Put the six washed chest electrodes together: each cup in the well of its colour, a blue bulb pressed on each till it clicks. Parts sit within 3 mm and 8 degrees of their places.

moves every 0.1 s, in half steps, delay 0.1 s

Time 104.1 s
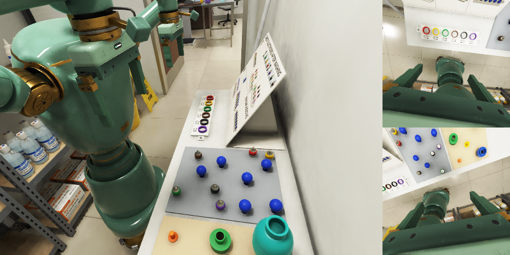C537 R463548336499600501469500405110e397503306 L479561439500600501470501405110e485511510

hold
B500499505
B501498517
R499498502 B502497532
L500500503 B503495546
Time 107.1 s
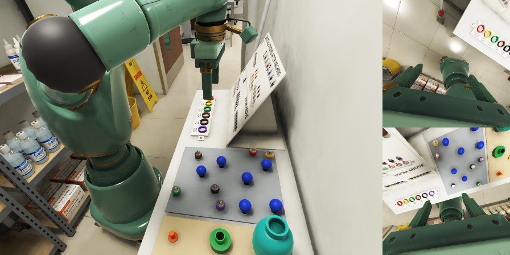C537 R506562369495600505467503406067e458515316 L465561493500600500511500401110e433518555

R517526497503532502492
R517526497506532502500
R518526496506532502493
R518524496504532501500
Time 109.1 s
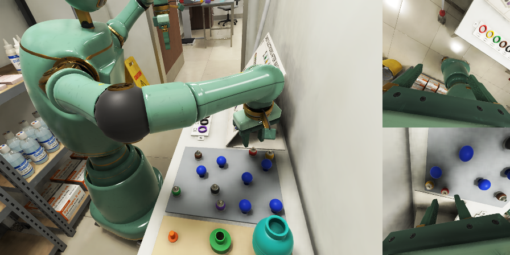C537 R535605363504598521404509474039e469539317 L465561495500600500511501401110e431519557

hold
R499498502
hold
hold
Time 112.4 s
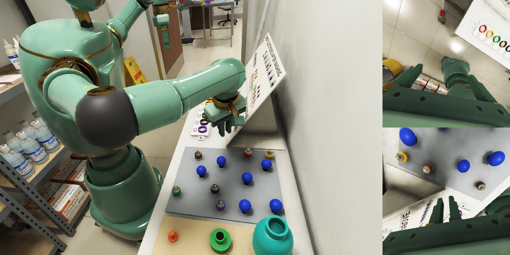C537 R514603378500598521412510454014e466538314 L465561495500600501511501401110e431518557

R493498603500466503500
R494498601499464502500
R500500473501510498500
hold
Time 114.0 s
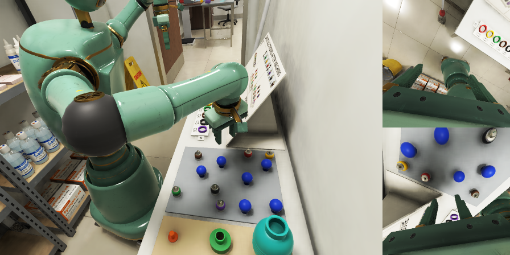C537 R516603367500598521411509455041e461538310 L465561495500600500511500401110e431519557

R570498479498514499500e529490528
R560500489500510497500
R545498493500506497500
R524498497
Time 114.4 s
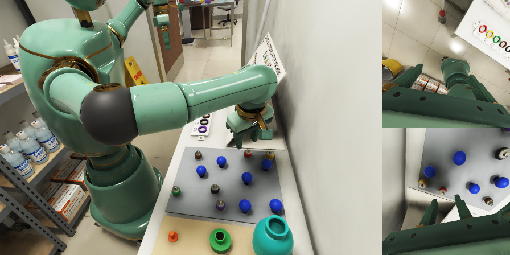C537 R530603361502598521407509463041e467537315 L465561495500600501511501401110e431518557

R507498500
hold
hold
R498504503496508502503
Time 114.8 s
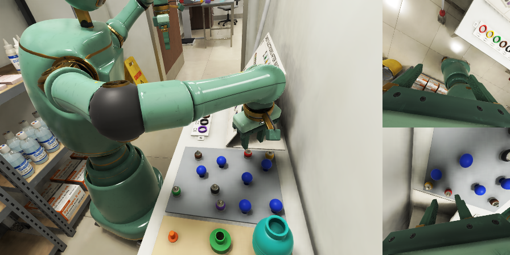C537 R533603361502598521407510464041e468538316 L465561495500600500511501401110e431518557

R497510508492514504500
R497512508489516505495
R497512508489516505500
R495512507491518506500
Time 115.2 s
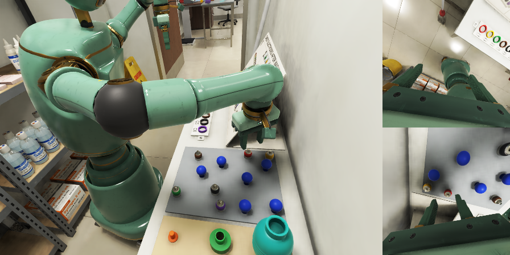C537 R533605362501599516404506472039e470537318 L465561495500600500511500401110e431518557

R495510507491516506500
R497506505495510504500
hold
hold
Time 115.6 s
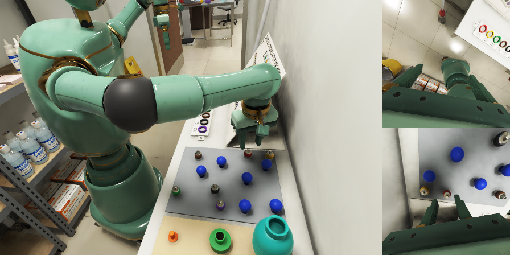C537 R532607363499600510402500483039e472537321 L465561495500600500511500401110e431518557

hold
R498516503
R496534502
R496542502
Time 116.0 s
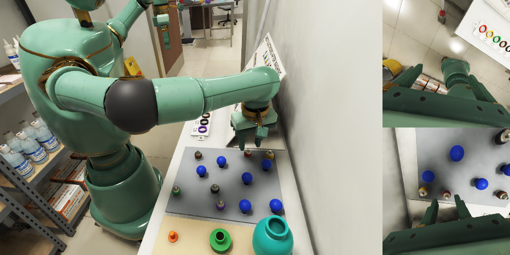C537 R532609364499599510401500483039e473538321 L465561495500600500511500401110e431518557

R498538503
R498526503
R499514502
R500506500
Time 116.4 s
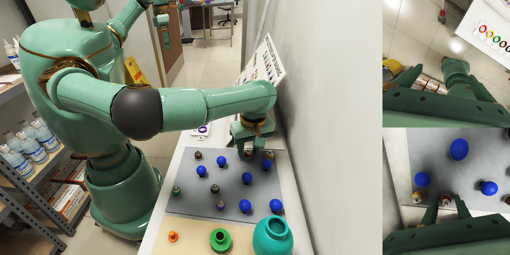C537 R531617364498599510401500483039e473542321 L465561495500600500511500401110e431518557

hold
hold
R498498499500500500475
hold
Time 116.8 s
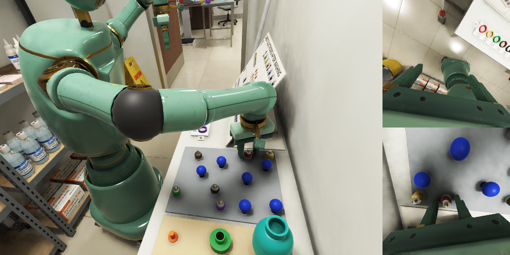C537 R531618364499599510401500483039e474542321 L465561495500600500511500401110e431518557

hold
hold
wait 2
R497476500
R493452500
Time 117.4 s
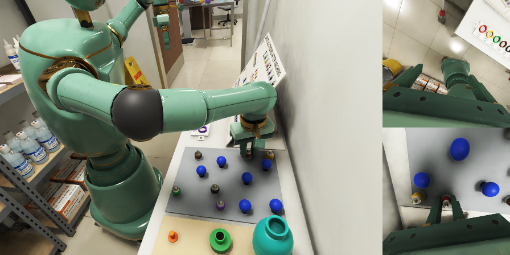C537 R531617364498599510401500483023e474542321 L465561495500600500511501401110e431518557

R482442504500498500500
R467444511499494502500
R446458523499488502500
R430476536500482500500
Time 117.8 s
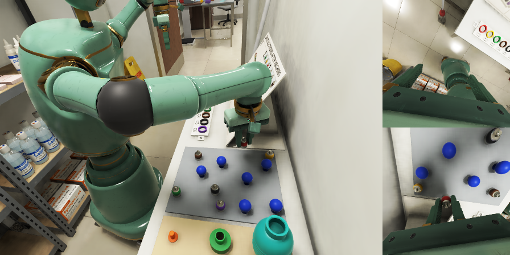C537 R526605366499600509402501479023e471537319 L465561495500600500511500401110e431518557

R424490551502476501500
R427496568500472503500
R445500584499468502500e527488531
R466500596499466502500e542482552
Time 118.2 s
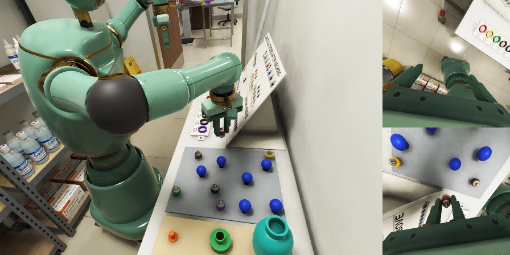C537 R511603379497600509408500461023e468535317 L465561495500600500511501401110e431518557

R482500600500464503500
R493498599502464501500
R500498596503464500500
R500500596501464498500
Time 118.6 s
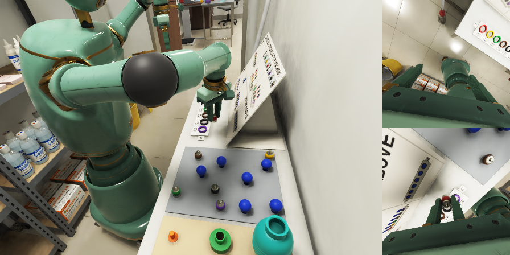C537 R508603400494600507422499438023e479532331 L465561495500600501511501401110e431519557

R500500596500464500500
R500498596500464500500
R502498597501464498500
R500498599503464500500
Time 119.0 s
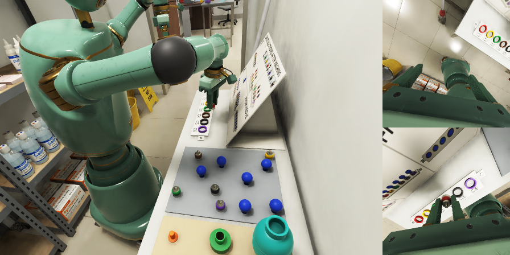C537 R508603419492600505439499421023e487532350 L465561495500600501511501401110e431519557

R501498602502466501500
R503500603501466498500
R500502603501468498500
R500504599501472498500
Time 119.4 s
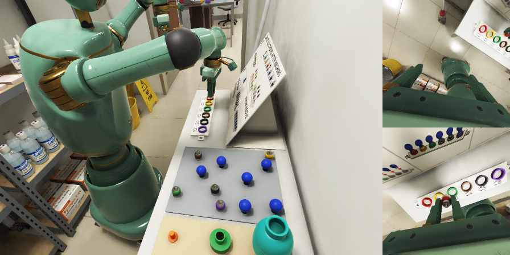C537 R509603444490599503465499406023e490533372 L465561495500600501511501401110e431519557

R499516583501478498500
R498530565501484498500
R498536538501490498500
R498536516
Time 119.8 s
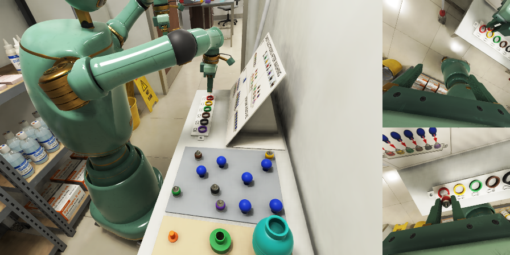C537 R508608460490599501480499402023e488537393 L465561495500600501511501401110e431519557

R499522504
hold
hold
hold
R500502497
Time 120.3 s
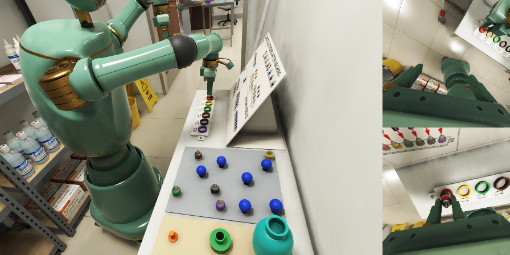C537 R508612461490600502481500402023e487540395 L465561495500600500511500401110e431519557

R501506496
R500508497
R500510500
R500510500
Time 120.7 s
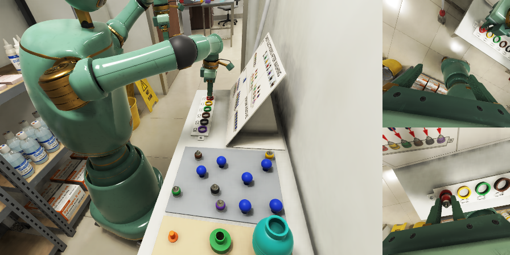C537 R508613461490600502481500402023e487541395 L465561495500600500511500401110e431519557

R498510499
R498510499
R498510499
R500510500
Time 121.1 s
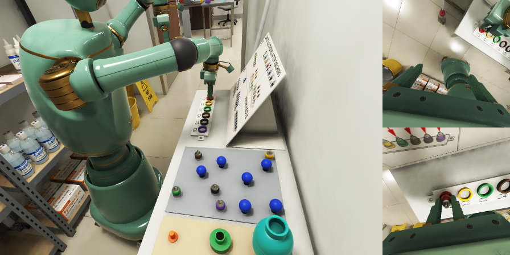C537 R508616461490600502481500402023e487543395 L465561495500600500511500401110e431519557

R500508500
R498498499
hold
hold
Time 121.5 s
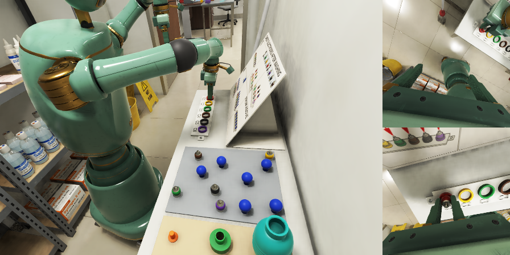C537 R508617461490600502481500402023e487543395 L465561495500600500511500401110e431519557

hold
hold
hold
R500500500500500500515
R500498500500500500512
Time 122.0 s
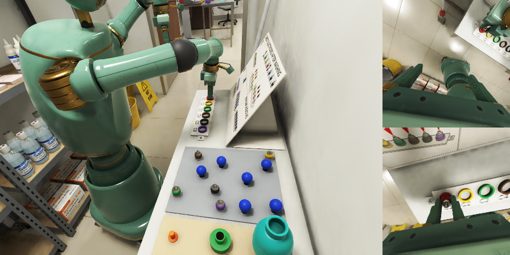C537 R508617461490600502481500402023e488543395 L465561495500600500511500401110e431519557

hold
hold
R500492500
R501468498
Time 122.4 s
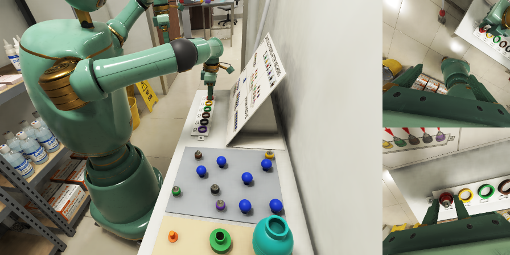C537 R509616461490599502481500402035e487543395 L465561495500600500511500401110e431519557

R503448492500502500500
R503446475500506500500
R500456458500512503500
R498472447501522506500
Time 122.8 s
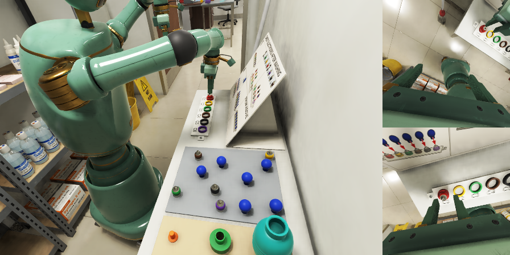C537 R509606457490600502478500403035e488537392 L465561495500600500511500401110e431519557

R498486442503528507500
R496494443503530507500
R496498448503532507505
R495500452503532507500
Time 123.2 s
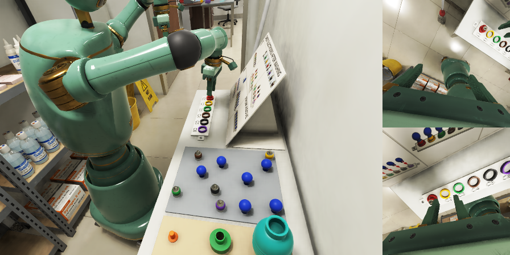C537 R509604446487599506460500408035e490535377 L465561495500600500511500401110e431519557

R497500453502532504500
R497500456502532504497
R498498459504530505500
R498498459505530506500
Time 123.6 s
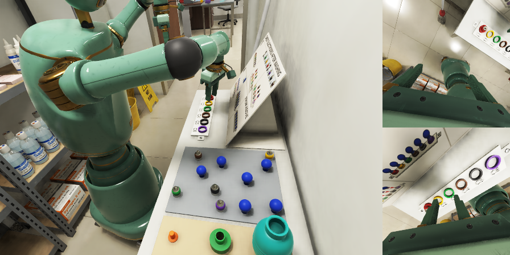C537 R508604435486598512436500423037e490535364 L465561495500600500511500401110e431519557

R498500459504532505500
R496500460504532505500
R496500460505530503500
R498500462505530503500
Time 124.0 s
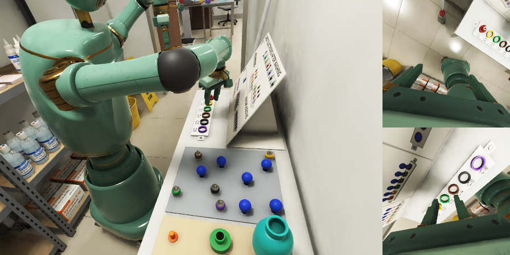C537 R508604426486597519420500440037e488537351 L465561495500600500511500401110e431519557

R500500463505530503500
R500498463505530503500
R498498462505532503504
R500498463506532502500
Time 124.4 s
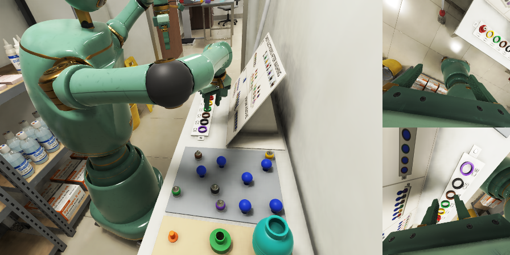C537 R508604418489596526408500461037e485539340 L465561495500600500511500401110e431519557

R500500463506530502497
R498500462506530502500
R499498460506532502500
R501498461507532500500
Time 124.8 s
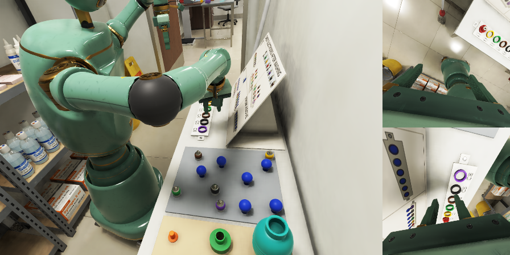C537 R508604409495595532401500485038e479541329 L465561495500600500511500401110e431519557

R501500461506530499500
R500500458506530499500
R500498458507532500500
R500498458506532499500
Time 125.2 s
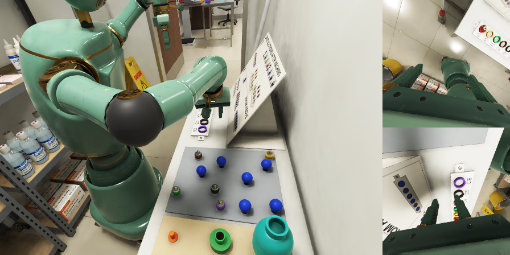C537 R508603400504593537400500509038e472543319 L465561495500600500511500401110e431519557

R500500456506530499500
R502500452506530499500
R503498451506532499500
R507498449506532499500
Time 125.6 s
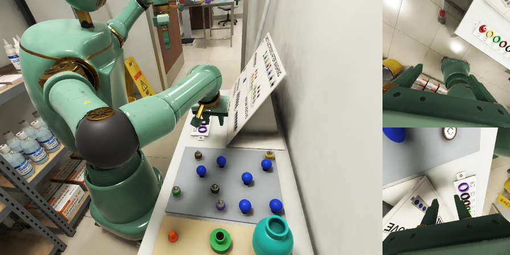C537 R508603390513591539406500533038e462545310 L465561495500600500511500401110e431519557

R512498445505530496500
R519500442505530496500
R530500438504528498500
R546500429503518500500
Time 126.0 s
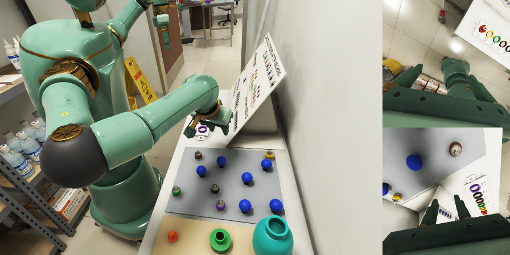C537 R512603378524589538416500554038e452547303 L465561495500600500511500401110e431519557

R563500429
R580500437e517492510
R589502448498500499500
R592504458
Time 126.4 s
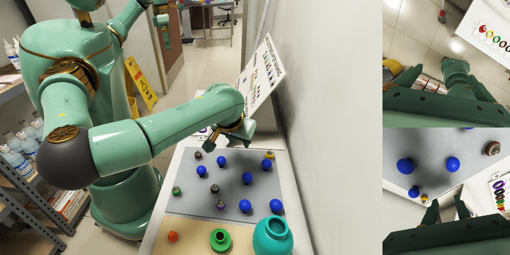C537 R527604363526589538419499558038e451547302 L465561495500600500511501401110e431519557

R584508469
R564516482
R542518493
R520510500
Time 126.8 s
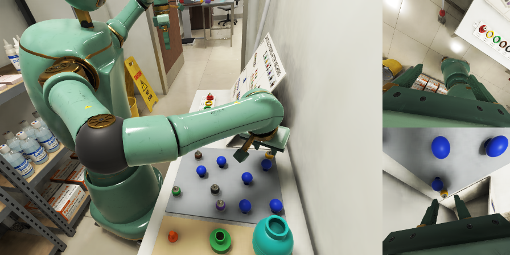C537 R544607357526589538419499558038e461548309 L465561495500600501511501401110e431518557

hold
hold
hold
R503514510
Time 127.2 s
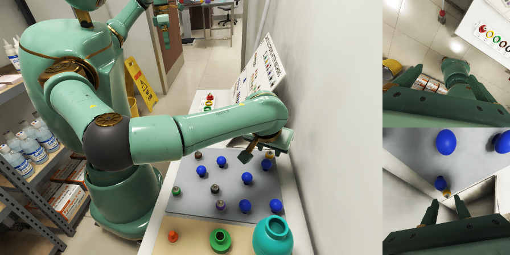C537 R545608357527589537419500558038e463548311 L465561495500600500511501401110e431518557

R506530516
R509538519
R508534516
R506524512
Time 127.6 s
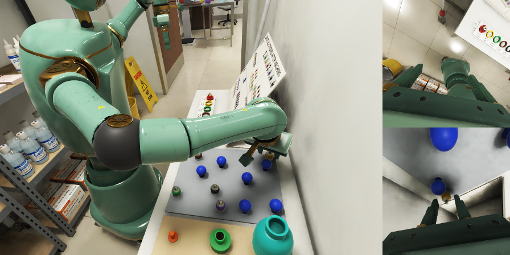C537 R547614360527589537419500558038e466551313 L465561495500600500511501401110e431518557

R504512505
R500504503
hold
hold
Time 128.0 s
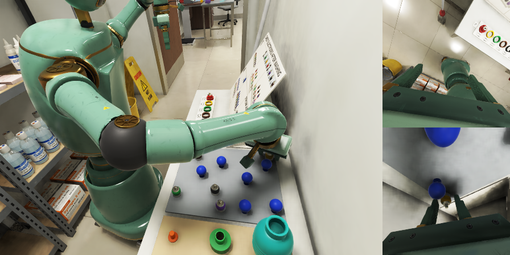C537 R547617361527589537419500559038e467552314 L465561495500600500511501401110e431518557

R498500499500500500476
hold
hold
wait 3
R491478491
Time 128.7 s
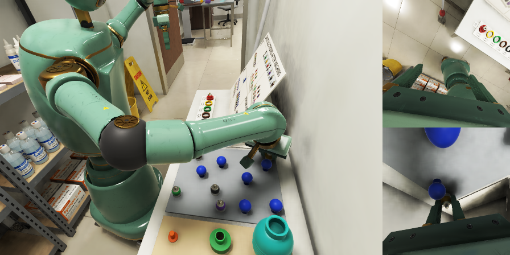C537 R547617361527589537419500559023e467552314 L465561495500600500511500401110e431518557

R482456484
R468446487
R452448498
R435462515
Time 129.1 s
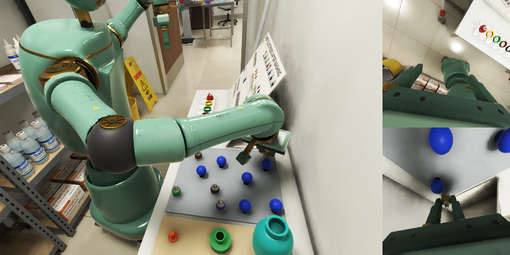C537 R544610359527589537419500559023e463549310 L465561495500600500511500401110e431518557

R422476533
R413488549e461490475
R414492559e471492482
R423496566502496501500e487496491
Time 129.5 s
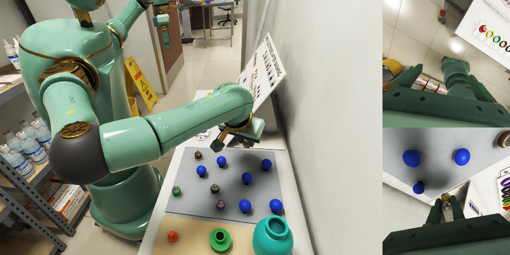C537 R528604366528589537419501559023e454547304 L465561495500600500511500401110e431518557

R437498571502490501500
R453498569500478503500
R466498564499468502500
R475500559500464500500
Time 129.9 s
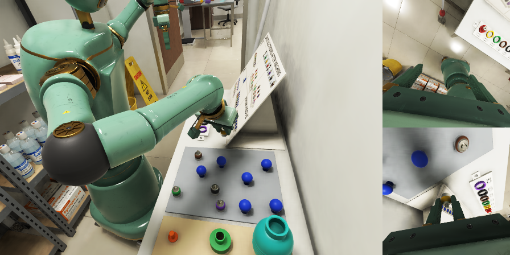C537 R514603380524589539414500552023e454546304 L465561495500600500511500401110e431519557

R482500556500462500500
R490498552502462501500
R492498549502464501500
R495500548500464500500
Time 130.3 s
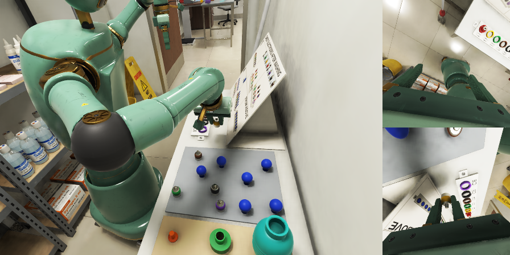C537 R510603393511589544403500525023e462546310 L465561495500600501511501401110e431519557

R497500545500464500500
R499498543501464498500
R498498540501464498500
R496500539500466500500
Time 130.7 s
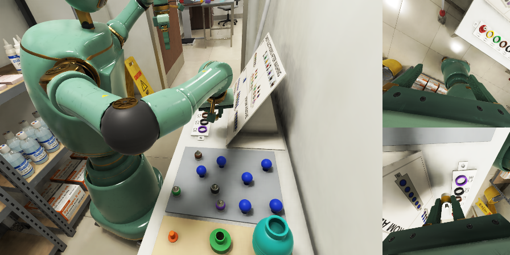C537 R509603403499589546400500497023e471545317 L465561495500600501511501401110e431519557

R498500540500466500500
R498500540500464500500
R496500539500464500500
R498498538500464500500
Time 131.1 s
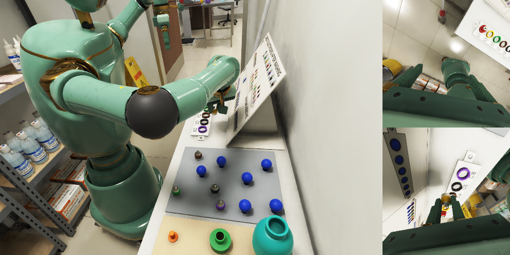C537 R509603412486589544405500470023e478545327 L465561495500600501511501401110e431519557

R498498538498464499500e528488554
R499500539498464499500
R499500539500464500500
R499500539500464500500
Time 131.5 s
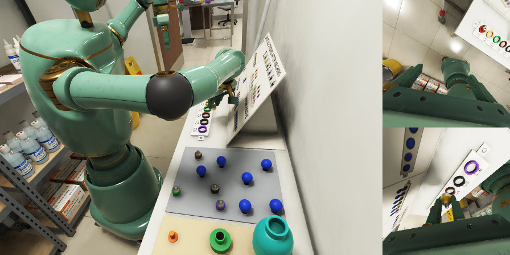C537 R509603420474589538417500445023e485544339 L465561495500600501511501401110e431519557

R499498539500466500500
R498498540500466500500
R498500540500464497500
R500500542500464497500
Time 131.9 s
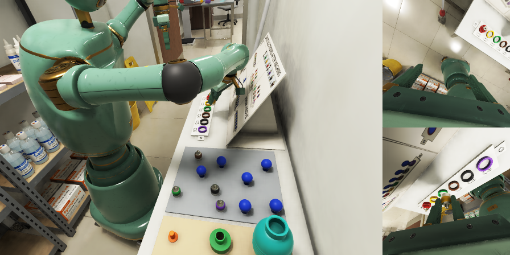C537 R509603429464588530435500424023e489543353 L465561495500600501511501401110e431519557

R500500544500464500500
R499502546500464500500
R498506548498464499500
R494514550498464499500
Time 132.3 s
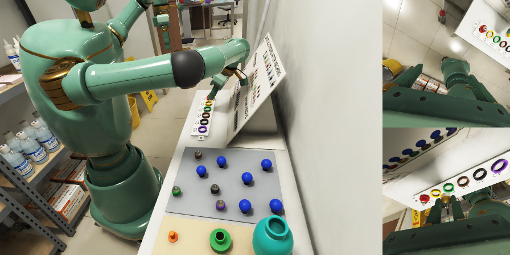C537 R509604439458589519458500409023e491543370 L465561495500600501511501401110e431519557

R488524548501468498500
R484532533501480498500
R484532516
R491520506
